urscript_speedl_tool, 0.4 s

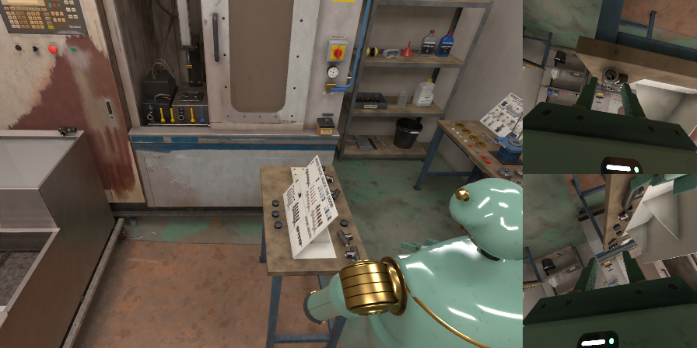R 611 951 818, -37 52 77, -93 -26 -27, 45. L 450 1088 836, 2 55 84, -100 0 2, 43. Base. Camera 1991, 2 61 80, 100 -3 0

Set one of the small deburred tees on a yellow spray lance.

speedl(in_tool([0.000, 0.000, 0.000, 0.00, 0.00, 0.00]), a=5) # right
rq_move(150) # right
speedl(in_tool([0.004, 0.000, 0.023, 0.00, 0.00, 0.00]), a=5) # left
rq_move(155) # left
set_base([0.000, 0.000, 0.000])
